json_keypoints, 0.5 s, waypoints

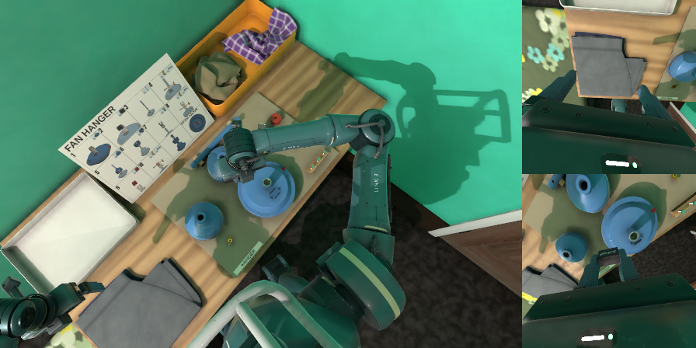R 410 -200 252, 1 0 -100, -32 -95 -1, 35. L 406 304 274, 0 0 -100, 0 -100 0, 110. Base. Camera 188 -74 1059, 23 -19 -95, -64 -77 0
{"right": {"points": [409.0, -200.8, 371.8, 418.8, -174.3, 252.0, 401.4, -226.2, 251.6]}, "left": {"points": [405.9, 304.1, 394.3, 405.9, 238.9, 274.3, 405.8, 368.9, 274.2]}, "base": [0.0, 0.0, 0.000]}

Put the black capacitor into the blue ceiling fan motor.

{"right": {"points": [350.0, -261.3, 295.1, 348.9, -250.9, 175.2, 350.3, -270.8, 175.1]}, "left": {"points": [405.9, 303.9, 394.3, 405.9, 238.8, 274.3, 405.8, 368.8, 274.2]}}
